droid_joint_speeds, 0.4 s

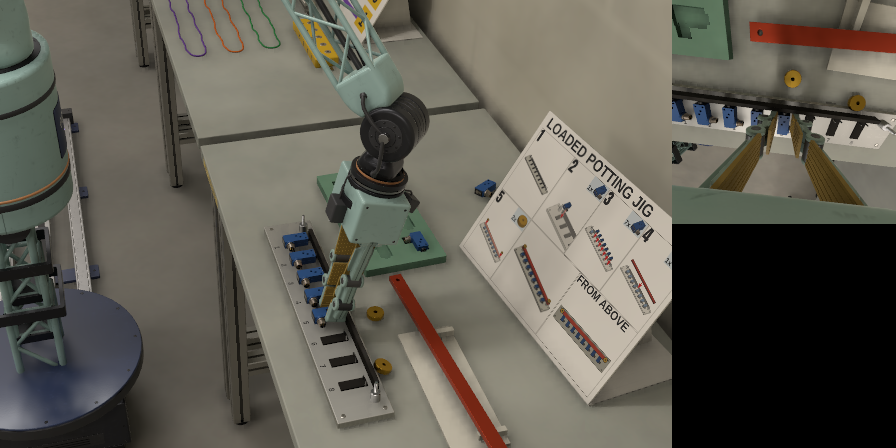R joints 49 58 82 -14 50 -39, 539 -690 898, -25 1 -97, -2 -100 0, 26. Torso joints 227. Base. Camera 179 -1823 1957, 24 76 -60, 96 -29 2

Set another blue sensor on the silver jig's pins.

[-0.01, -0.06, 0.03, 0.01, 0.02, 0.04, 0.85, 0.000, 0.000, 0.000, 0.000]
